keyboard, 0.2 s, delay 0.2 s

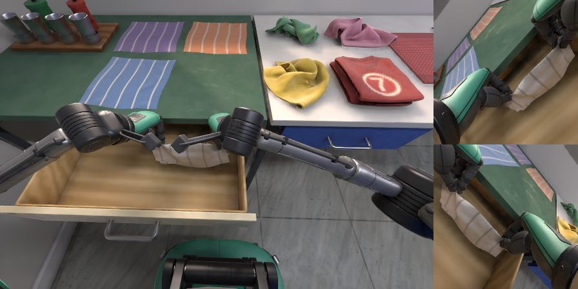R 0 412 256, 0 100 1, -23 -1 97, 0, tips 14 38 125, 18 50 125, 4 49 126, -13 47 122, -28 49 110. L -172 410 263, 0 100 1, -28 1 -96, 0, tips 15 -41 125, 23 -51 126, 4 -51 125, -13 -47 122, -27 -49 109. Base. Camera 1151, -1 85 52, 100 1 0

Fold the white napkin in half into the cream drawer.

R> f2 s1 L> f2 s1
